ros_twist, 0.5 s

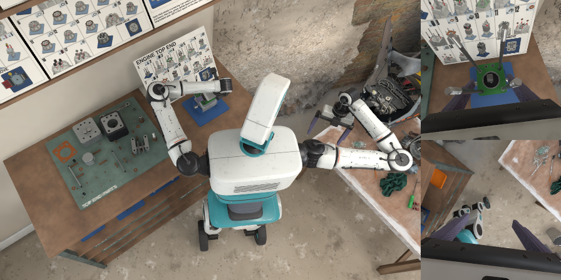R 196 -388 179, -18 10 -98, -50 -87 0, 128. L 515 124 127, 44 26 -86, 50 -86 0, 96. Base. Camera -411 228 1465, 44 -6 -89, -10 -99 2

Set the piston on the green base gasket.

right_twist: {linear: {x: 0.000, y: 0.000, z: 0.000}, angular: {x: 0.00, y: 0.00, z: 0.00}}
right_gripper: {position: 0.128}
left_twist: {linear: {x: 0.000, y: -0.001, z: 0.032}, angular: {x: 0.00, y: 0.00, z: 0.00}}
left_gripper: {position: 0.096}
cmd_vel: {linear: {x: 0.000, y: 0.000}, angular: {z: 0.000}}
